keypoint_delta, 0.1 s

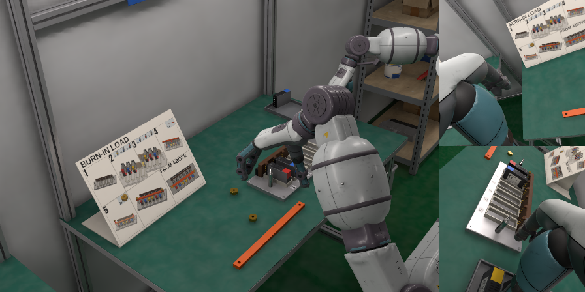R 439 1048 1896, 2 100 3, -76 3 -65, 76, tips 21 -8 153, 22 122 155, 9 54 92. L 107 758 1047, 0 100 0, 93 0 -36, 119, tips 21 14 152, 30 -130 154, 6 -130 154. Base. Camera 1176, -2 54 84, 100 3 0

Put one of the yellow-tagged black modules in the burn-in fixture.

R517518523504498510507503494t500500500i500502500m500500500 L500500500500499499500499499 B500500500
